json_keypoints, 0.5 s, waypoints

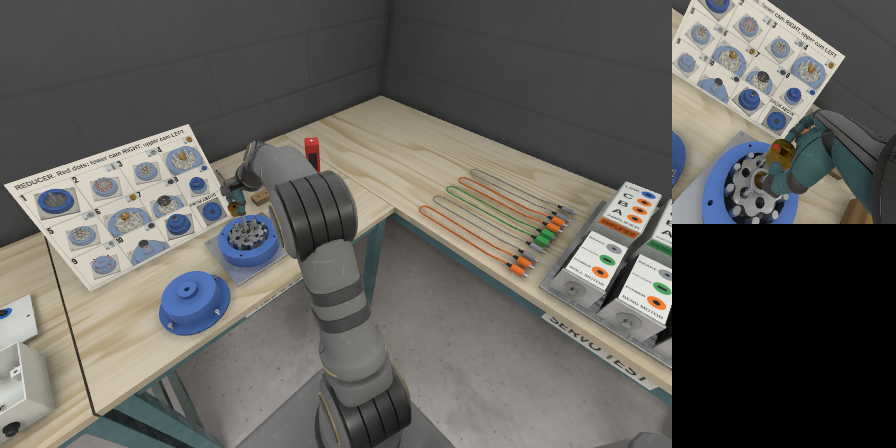R 594 -75 155, 1 25 -97, 100 -5 0, 20, tips 14 16 91, 14 61 91, 5 37 54. Base. Camera 0 104 669, 52 -47 -71, -67 -75 0
{"arm": {"points": [592.4, -105.6, 270.6, 574.1, -74.0, 154.6, 613.8, -76.1, 154.6], "thumb": [13.8, 16.5, 90.7], "index": [13.8, 60.8, 91.4], "middle": [5.3, 37.0, 53.5]}, "base": [0.0, 0.0, 0.000]}

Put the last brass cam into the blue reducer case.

{"arm": {"points": [588.4, -114.9, 268.8, 577.6, -84.4, 152.5, 602.7, -85.9, 152.5], "thumb": [14.5, 27.2, 87.3], "index": [15.7, 48.9, 87.1], "middle": [5.2, 37.0, 53.4]}}
